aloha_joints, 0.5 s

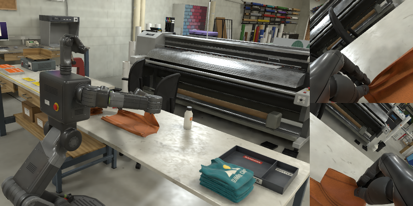R joints 85 46 -93 109 30 -65 79, 572 -167 111, 28 0 -96, 96 0 28, 0, tips 13 40 125, 17 54 126, 2 49 126, -12 47 122, -27 49 109. L joints 63 41 -75 108 17 -71 73, 558 145 53, 28 0 -96, -96 -1 -28, 0, tips 14 -39 124, 23 -50 126, 5 -51 125, -12 -47 122, -28 -49 109. Torso joints 281. Base. Camera -809 -1375 778, 72 62 -31, 66 -75 6
[1.095, 0.712, -1.314, 1.882, 0.297, -1.231, 1.273, 0.00, 0.014, -0.039, 0.124, 0.023, -0.050, 0.126, 0.005, -0.051, 0.125, -0.012, -0.047, 0.122, -0.028, -0.049, 0.109, 1.490, 0.795, -1.631, 1.900, 0.516, -1.135, 1.382, 0.00, 0.013, 0.040, 0.125, 0.017, 0.054, 0.126, 0.002, 0.049, 0.126, -0.012, 0.047, 0.122, -0.027, 0.049, 0.109, 0.281, 0.000, 0.000, 0.000]

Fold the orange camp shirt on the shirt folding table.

[1.074, 0.723, -1.319, 1.916, 0.242, -1.238, 1.301, 0.00, 0.018, -0.067, 0.111, 0.019, -0.033, 0.118, 0.005, -0.042, 0.121, -0.012, -0.047, 0.122, -0.028, -0.049, 0.109, 1.489, 0.835, -1.647, 2.001, 0.455, -1.177, 1.441, 0.00, 0.019, 0.071, 0.111, 0.020, 0.035, 0.118, 0.005, 0.039, 0.121, -0.012, 0.047, 0.122, -0.027, 0.049, 0.109, 0.281, 0.000, 0.000, 0.000]
